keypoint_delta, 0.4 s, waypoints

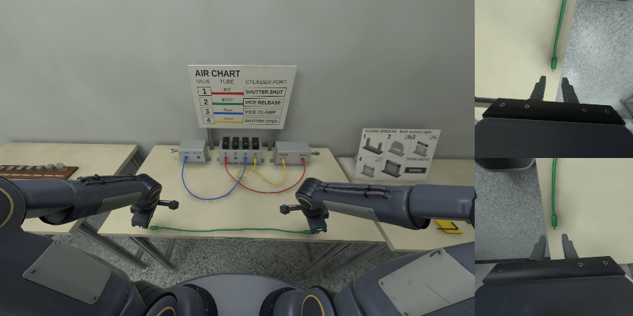R 286 589 260, 34 94 0, -1 0 100, 32. L -344 590 279, -34 94 1, -2 1 -100, 32. Base. Camera 665, 0 68 73, 100 0 0

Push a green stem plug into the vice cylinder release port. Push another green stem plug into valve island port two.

R497560503500499499501499499 L502559504501501498500501498 B500500500
